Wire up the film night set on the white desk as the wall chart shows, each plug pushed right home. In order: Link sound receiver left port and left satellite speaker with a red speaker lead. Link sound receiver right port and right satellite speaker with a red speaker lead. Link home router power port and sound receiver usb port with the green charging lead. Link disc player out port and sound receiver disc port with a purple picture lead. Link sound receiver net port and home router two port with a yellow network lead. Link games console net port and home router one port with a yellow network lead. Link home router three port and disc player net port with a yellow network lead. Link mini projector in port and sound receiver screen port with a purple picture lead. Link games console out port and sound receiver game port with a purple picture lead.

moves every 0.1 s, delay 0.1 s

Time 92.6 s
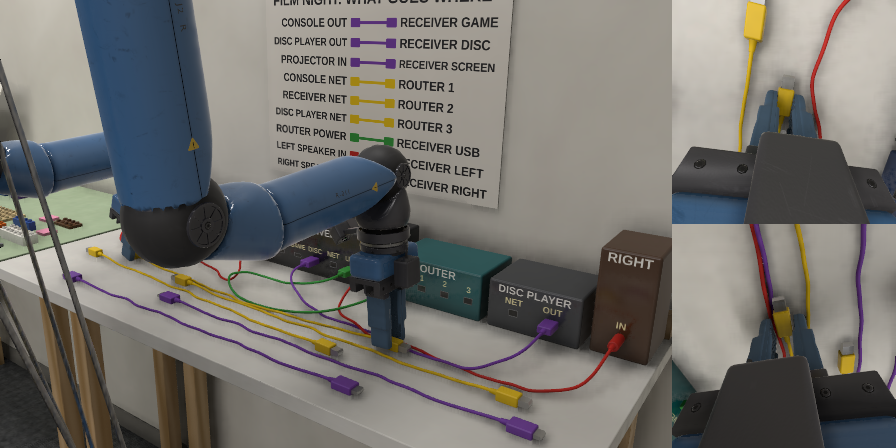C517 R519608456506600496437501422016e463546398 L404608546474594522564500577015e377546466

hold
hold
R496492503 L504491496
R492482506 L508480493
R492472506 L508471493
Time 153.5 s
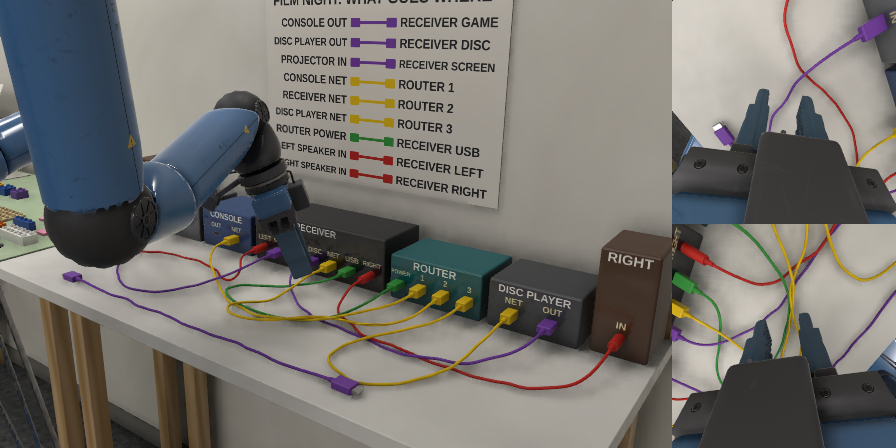C517 R490589472534594503501502400032e446546396 L399588543492595530596500527032e361546459

R516503448499521500500 L484501472500479501500
R517504450499520500500 L484503473500479500500
R517505451499520500500 L484505473501479501500
R515508450499521500500 L486509474501480501500
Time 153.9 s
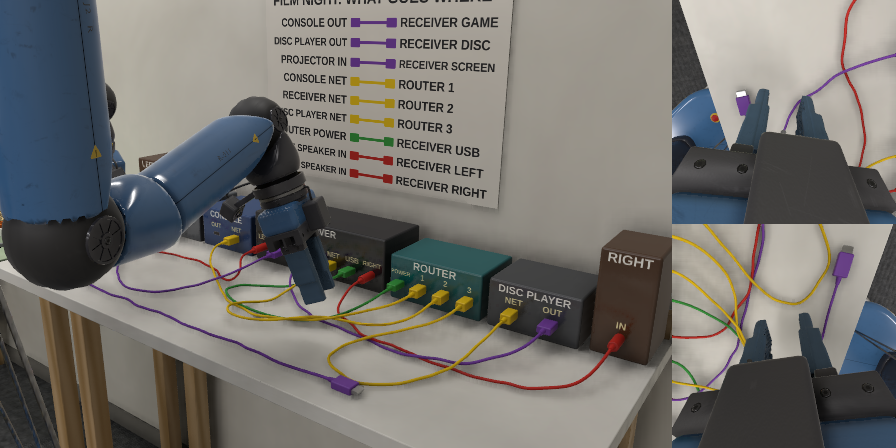C517 R497589450533594492470503405032e441546385 L392588530482595527582500557032e356546451

R513512453500520500500 L488512476500482500500
R510517465500516500500 L490515482500486500500
R507519478499511500500 L493515487500489501500
R504513490499505500500 L497510493500494501500
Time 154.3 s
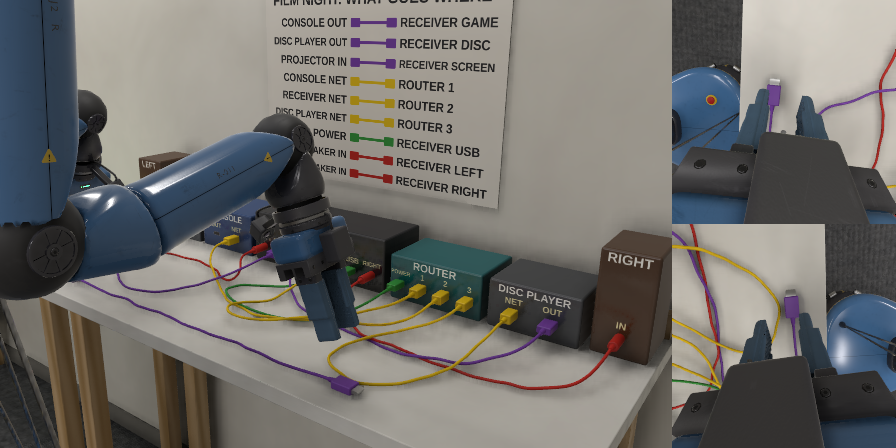C517 R502593430528594483444502417032e436546379 L386592520474594522564499577032e351546446

hold
L500503500
hold
hold
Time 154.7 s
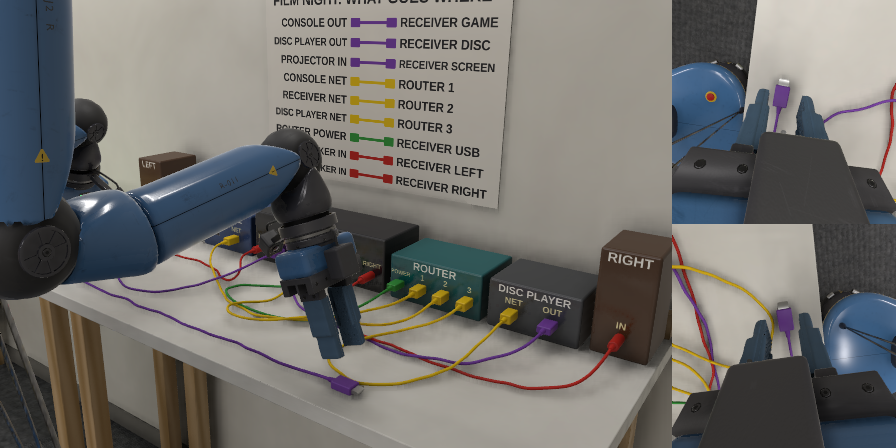C517 R503596428528594481440502420032e435546379 L385595518472594521560500580032e351546445

R500502500
hold
R499502501
hold
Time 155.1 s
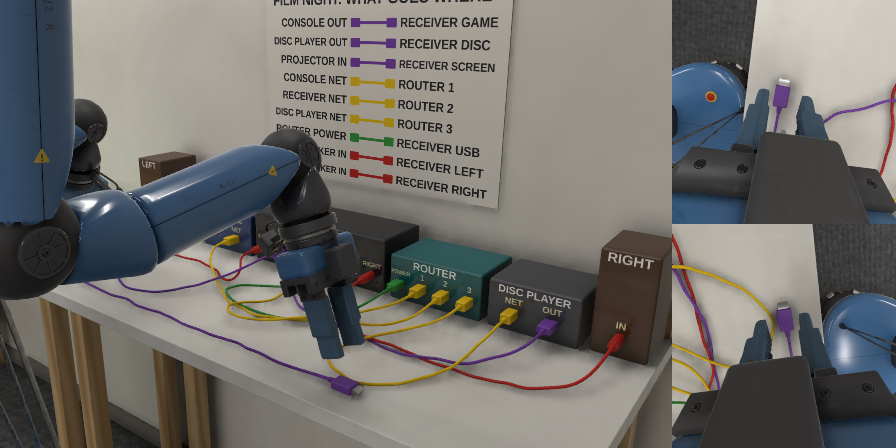C517 R503596428528594481440502420032e435546379 L385595518473594521560500580032e351546445

hold
hold
R500509500500501500496 L501512499
R500517501500502500500 L501523499
R500519502 L501525498
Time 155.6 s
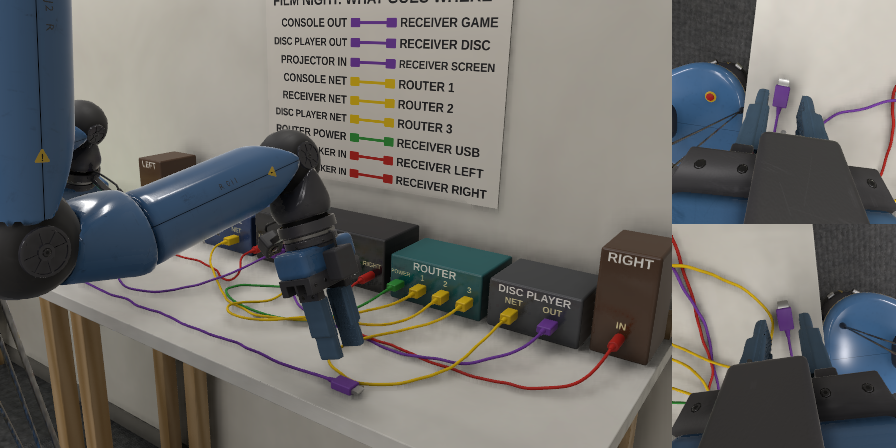C517 R503598428528594481439502420032e435546379 L386596518473594521560500580032e351546445

R500517502500501500506 L501523498500500499500
R500516501 L501520499
R499514499 L500516500
R497510496 L500509500
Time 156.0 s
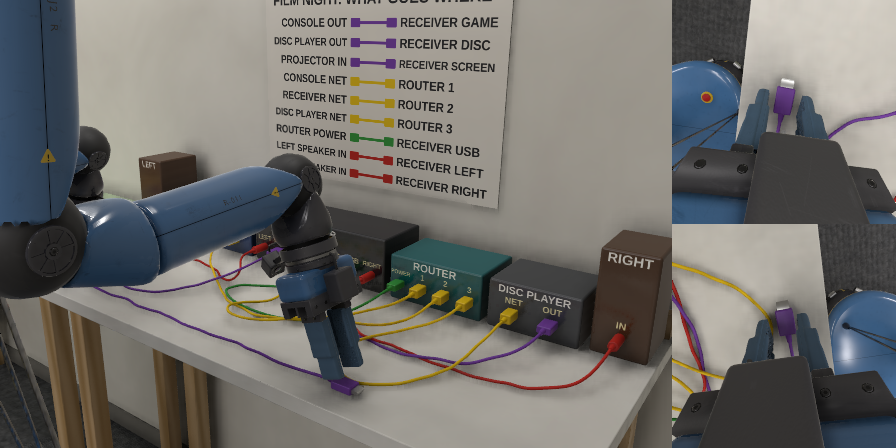C517 R503605429527594480438501421028e436546380 L386606518473594521560500580032e350546445

R495506494 L500504500
R496505496
R498506499
hold
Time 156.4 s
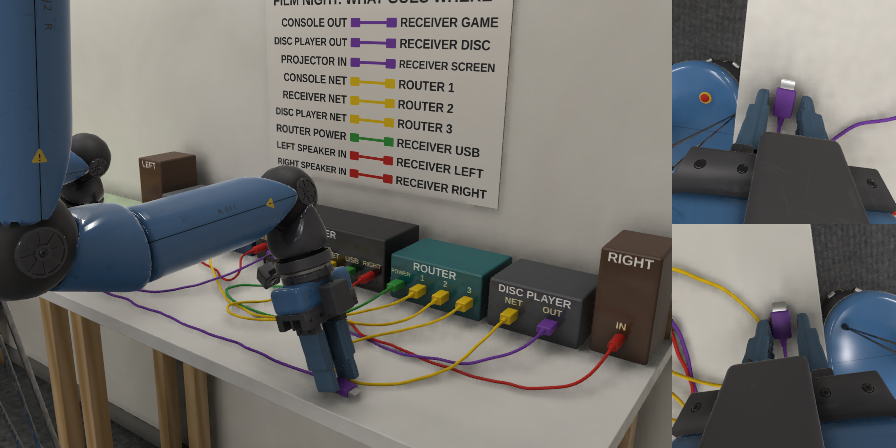C517 R502607427527594480438502422028e435545378 L386608518473594521560499580032e351546445

hold
R500502500500500500472 L500502500500500500468
hold
hold
hold
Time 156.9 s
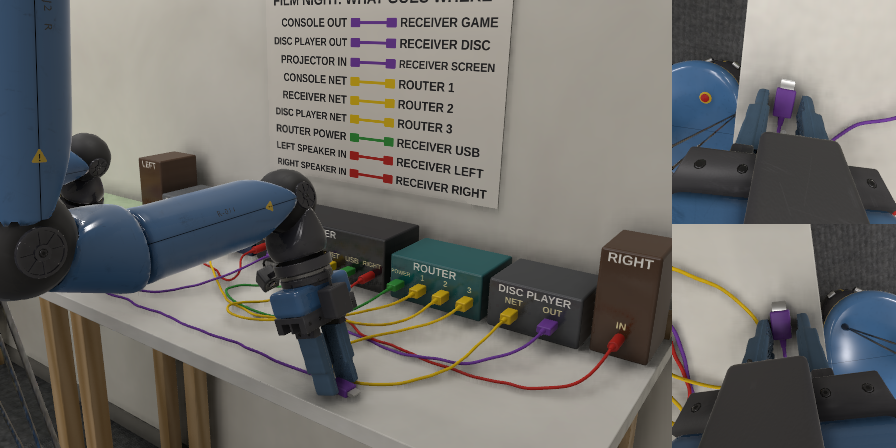C517 R501608427527594480438501421028e435545378 L386608518473594521560500580032e351546445

hold
hold
hold
hold
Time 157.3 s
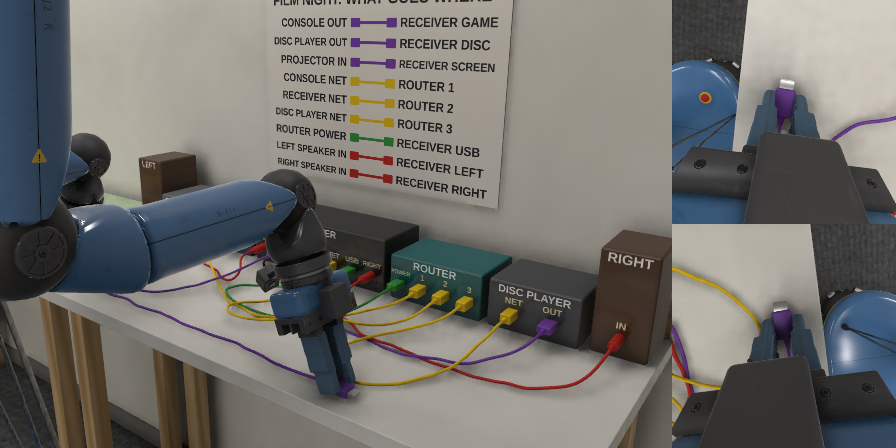C517 R501608427527594480438501422019e435545378 L386608518473594521560500580019e350546445

R496490504500497500500 L504493498500503500500
R491477509500492500500 L510482496500507500500
R489468517499488500500 L515473499500512500500
R489464526499485500500 L518469505500516500500
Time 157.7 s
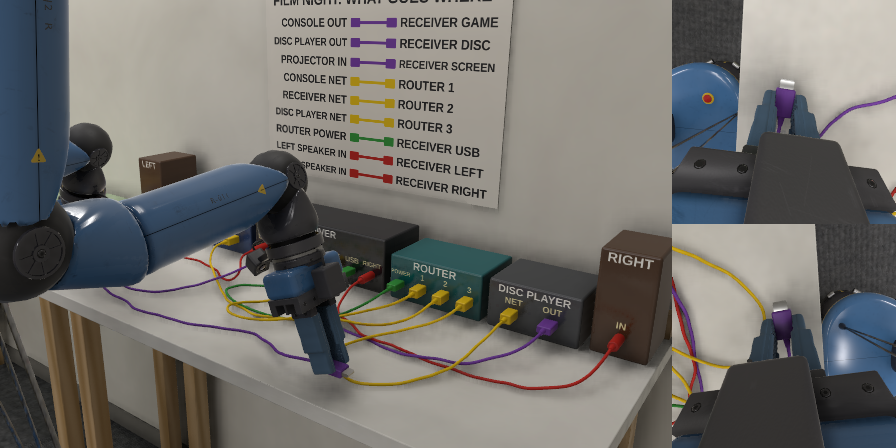C517 R499601430529594482445501417019e435545376 L389602517475594523566499575019e350546445

R490470537500481501500 L522471514500519500500
R490481544500479501500 L525477520500522500500
R489491549500478501500 L526486522500523500500
R487497552500477500500 L525493521500523500500
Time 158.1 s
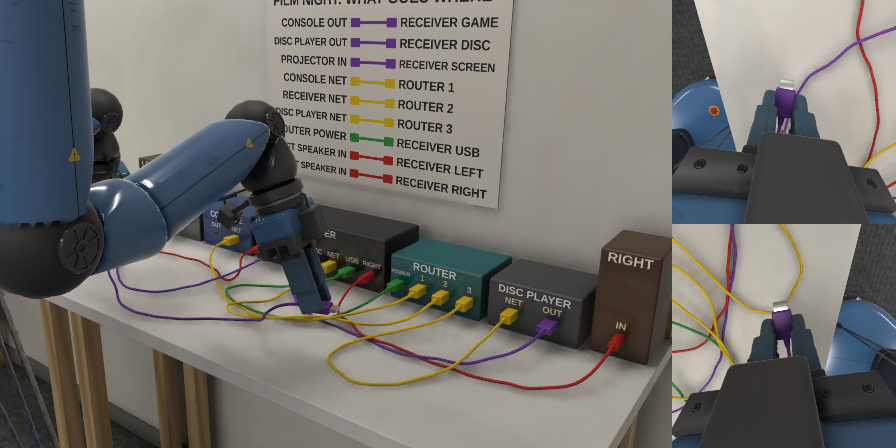C517 R494589447533594491471501404019e439546381 L399590523483594530586499551019e353546449

R487499552500477500500 L524498520500523500500
R487500551501477501500 L525499520500523500500
R488501552501477501500 L525500521500523500500
R488502553500477500500 L524502521500523500500
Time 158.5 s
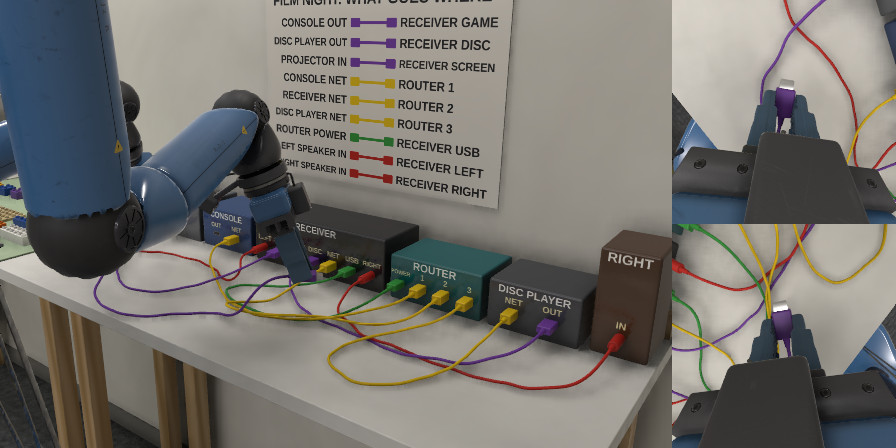C517 R489588470533594503506500400019e444546392 L410588532494594533598500518019e359546455

R487503553500477500500 L525503520500523500500
R486502552501476501500 L526502520500523500500
R486502551501476501500 L526504520500523499500
R486504549501477500500 L526508519500522499500
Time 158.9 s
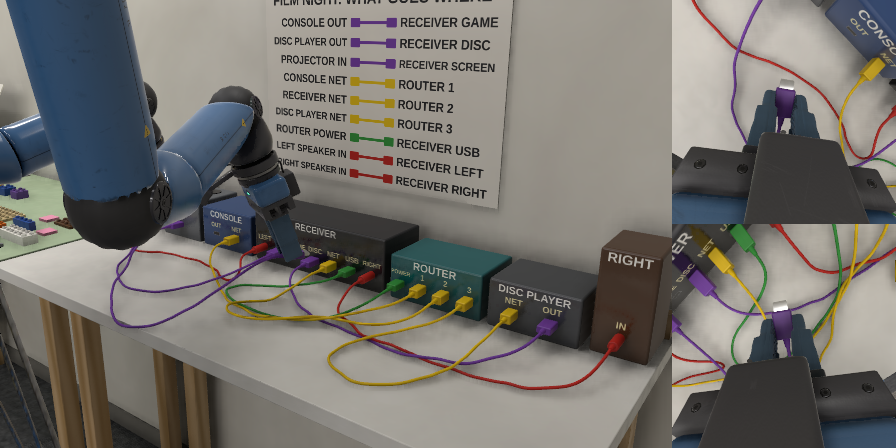C517 R483588493530594514541500409019e447544406 L421588542506594533599500483019e365546462

R486510548501477500500 L524515518500522500500
R487517545500478500500 L522520516500522500500
R490523536500482500500 L519522514500518499500
R495527526501486501500 L515522512501514499500
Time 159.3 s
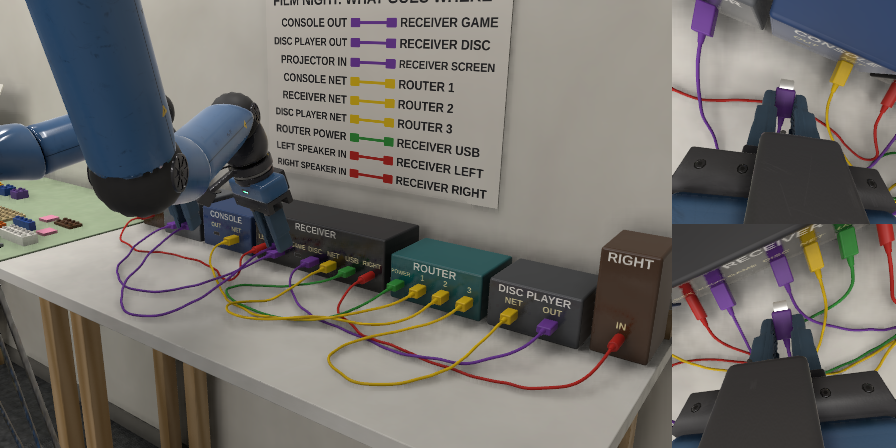C517 R477593514524594523569500428019e449540420 L432595550516594529587500451019e371544470

R501525518501489501500 L511519510501510500500
R506519512501492500500 L508514508500507500500
R505511506500495500500 L505508504500504500500
R502505501 L502504501
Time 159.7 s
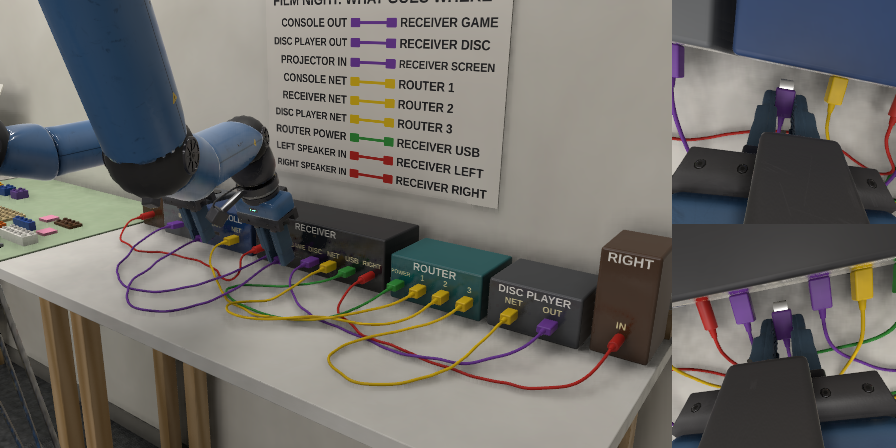C517 R478602522520594526579500439019e450537428 L437602554521594527580500440019e375542475

hold
hold
hold
hold
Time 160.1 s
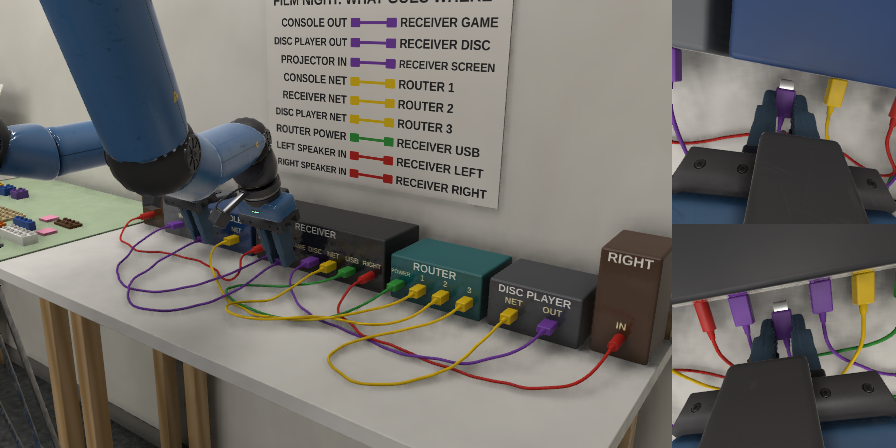C517 R478602522520594527580500440019e451537428 L437602554521594527580500439019e375542476

R501502501501501500500 L499501501
R501502502 L499501503
R502502502 L499501505
R503501504 L499501505
R504502504 L500501504
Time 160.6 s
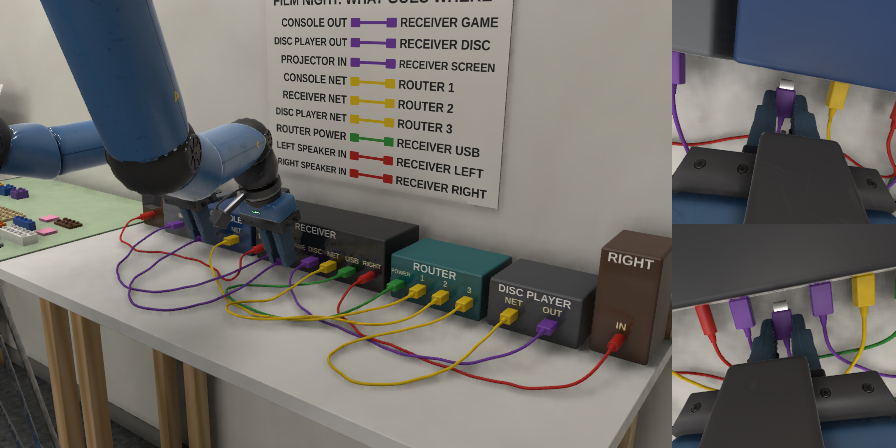C517 R478602523520594527579501439019e451536429 L437602555521594527580500439019e376542476

R504502504 L501501504
R503502504 L502501504
R503501504 L503501504
R504502504 L503502504
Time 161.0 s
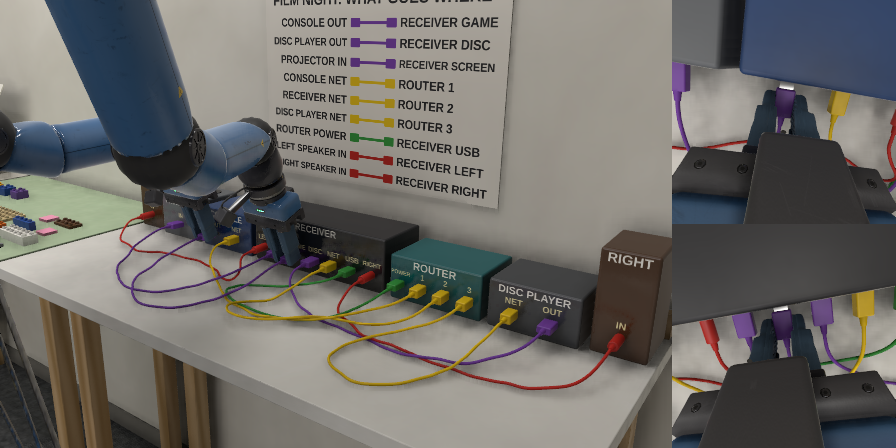C517 R480602524520594527579501439019e452535431 L437602557521594527580500439019e376541478

R505502505 L504501506
R506502506 L505501507
R506502507 L505501508
R507502509 L506502510501500499500
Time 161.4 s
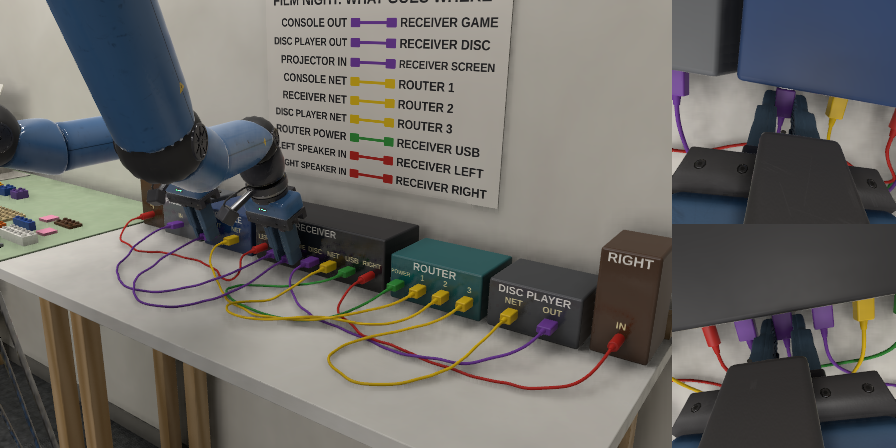C517 R480602525519595527579501439019e452534433 L438602558520594526579500439019e378540480

R508502510 L506502510
R507502509 L506502510
R509502511 L507502510
R509502512 L507502511
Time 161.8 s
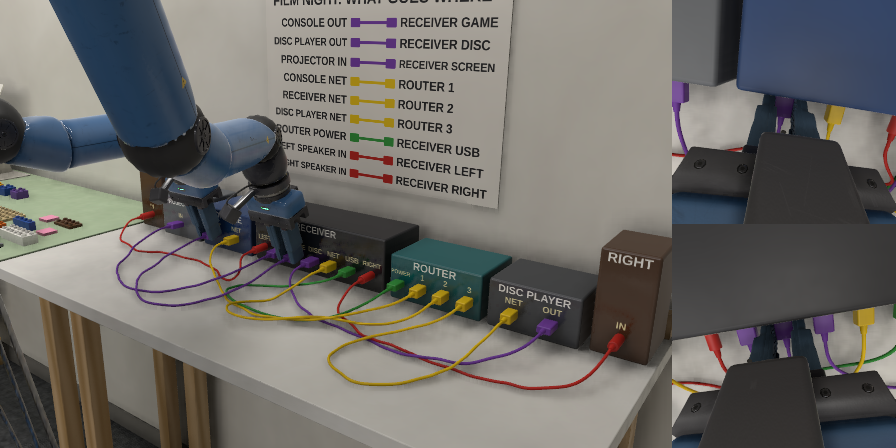C517 R481602526519595526579501439019e453533435 L439602559520595525579499439019e379539481

R502505503499500500500 L502505503499500500500
R502503503501500499500 L502503503501500500500
hold
hold
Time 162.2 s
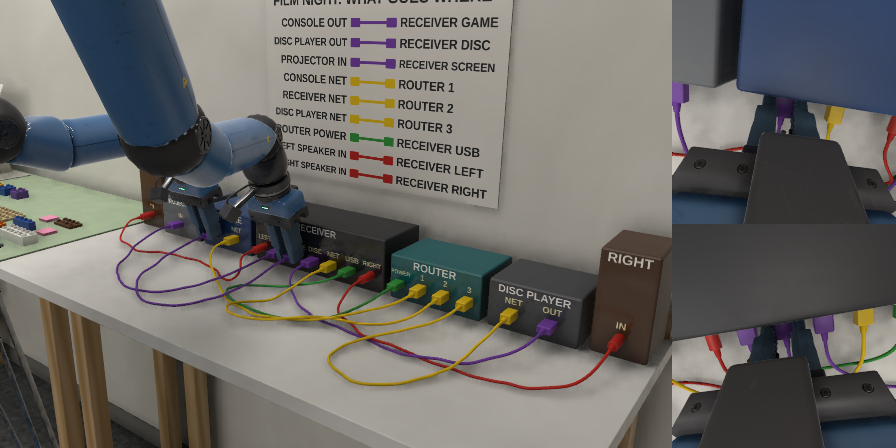C517 R481602526519595525579501439019e453533434 L439602559520595525579500439019e379539481

hold
hold
R503502504502500499500 L503502505501500499500
hold
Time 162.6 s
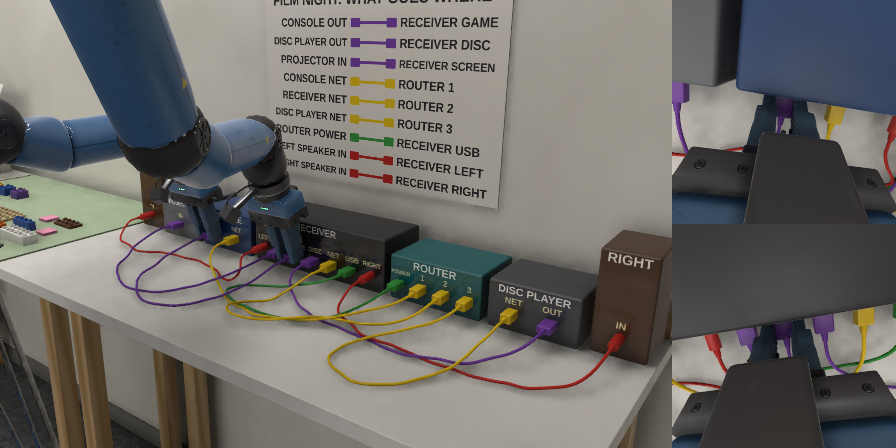C517 R481602526519595526579501439019e453533434 L439602559520595525579500439019e379539481

R503502504501500499515 L503502505501499499515
R503501504501500499509 L503502505501499499509
hold
hold
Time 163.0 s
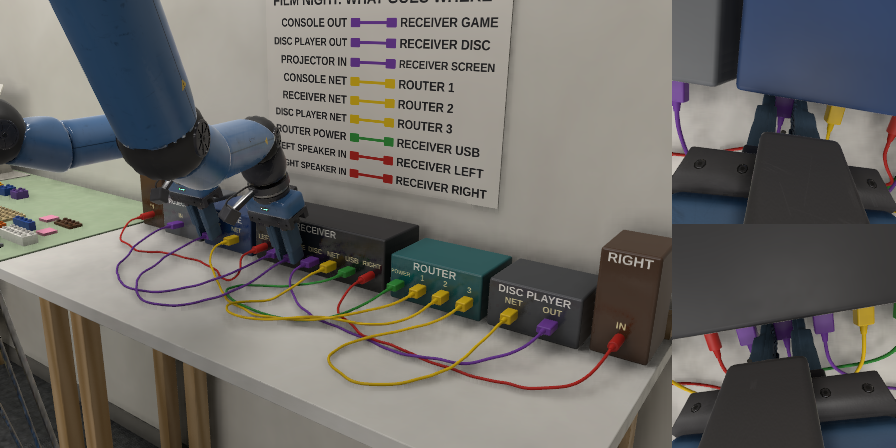C517 R481602526520594527579501439019e453533434 L439602559520595525579500439020e379539481

L502503502501500499500
L502501502
R500500499 L501498501
R497490496 L498488498
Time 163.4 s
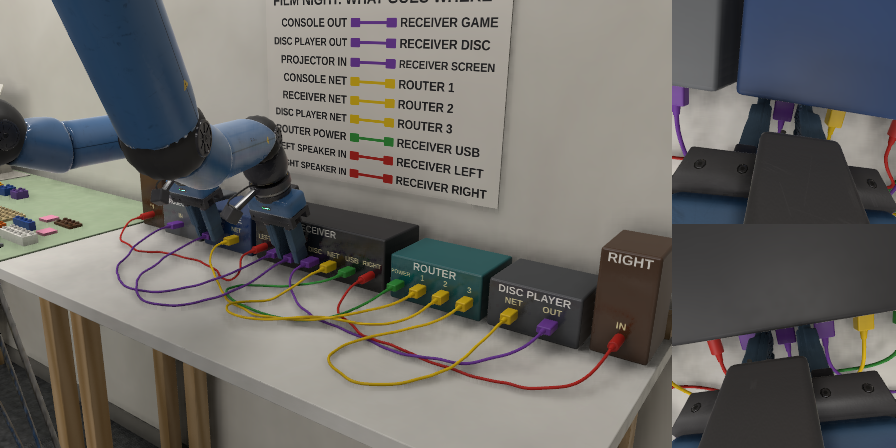C517 R482602527520594527579501439028e453533434 L439602559520594526579500439028e379539481

R493478491500500500529 L494477493501500500529
R487469483 L488468483500500500500
R482466475 L484464477
R481472475 L483472476
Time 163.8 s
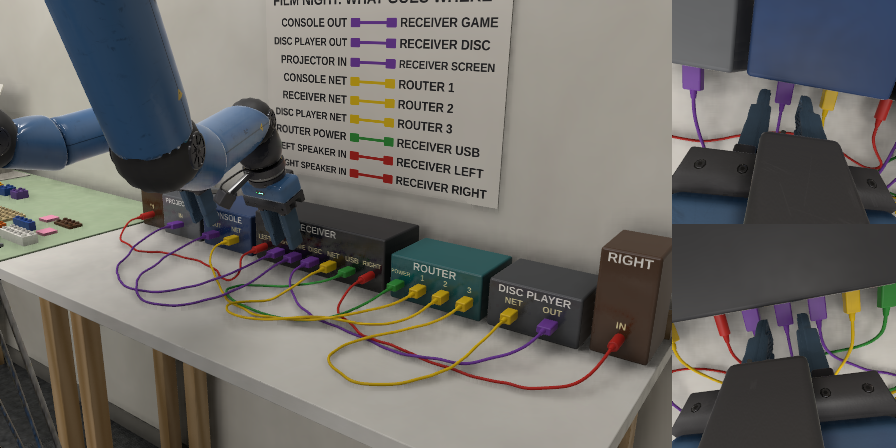C517 R479593523520594528579501439035e451537428 L436592556521594527579500439036e376541477

R484482479 L485483480
R491493488 L491494489
L497501497
hold
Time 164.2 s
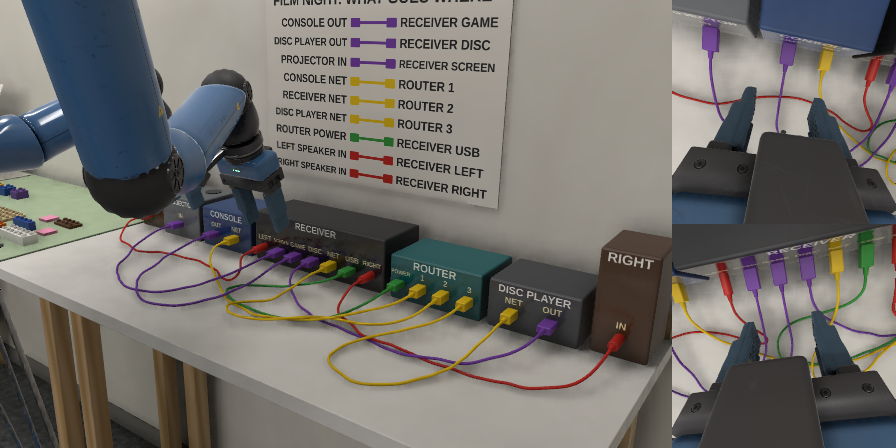C517 R472583514520594528579501439057e448540420 L430582548521594527579500439057e370544470

R500502500
hold
hold
R499501499 L499501498
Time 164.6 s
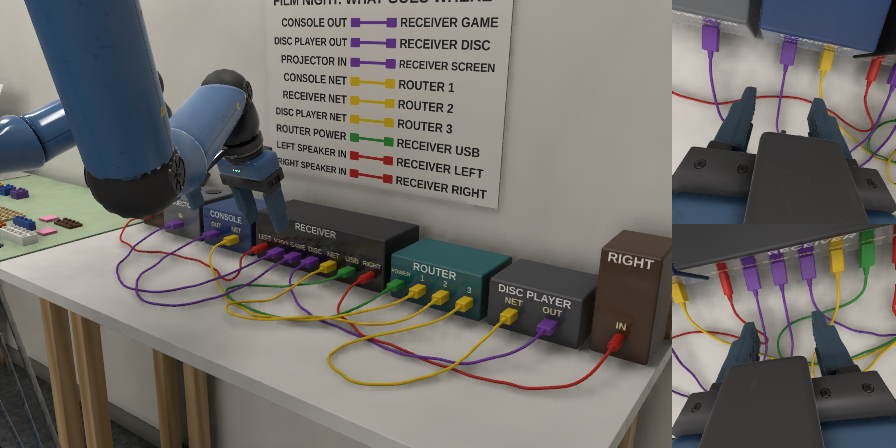C517 R472583514520594527579501439057e448540420 L430583548521594526579499439057e370544470

R499502499
R499502499
hold
hold
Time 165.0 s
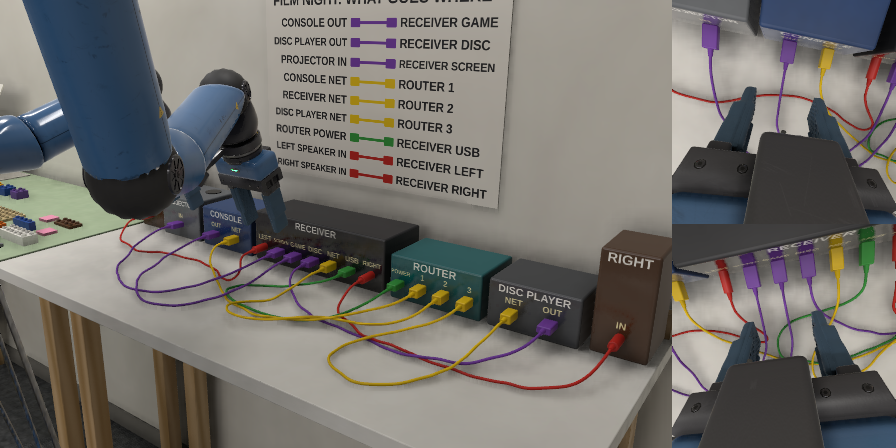C517 R472583514520594527579501439057e448541419 L430583548521594526579499439057e370544470

hold
hold
hold
hold
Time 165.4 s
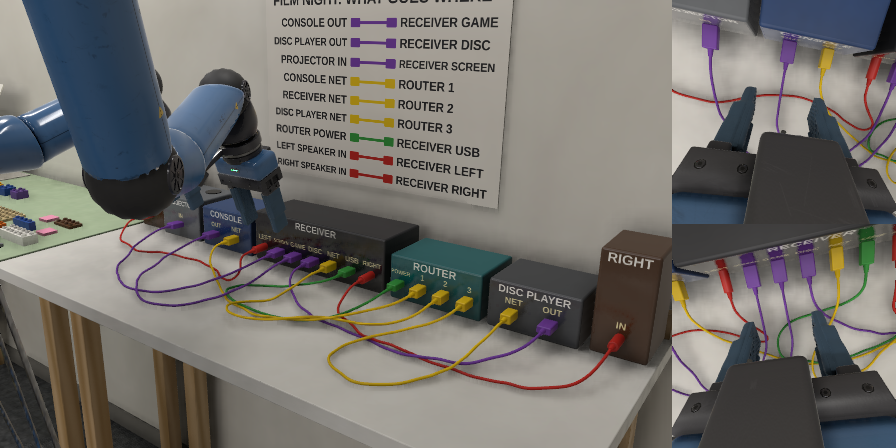C517 R472583514520594527579501439057e448541419 L430583548521594526579499439057e370544470

hold
hold
hold
hold
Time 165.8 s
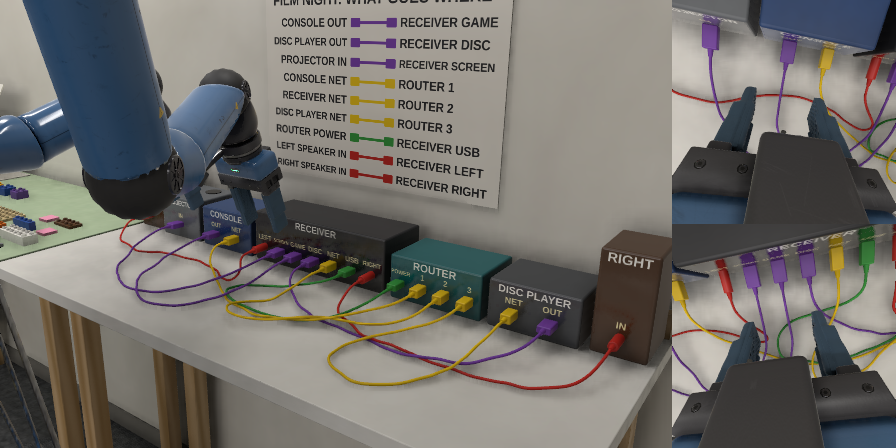C517 R472583514520594527579501439057e448541419 L430583548521594526579499439057e370544470

done
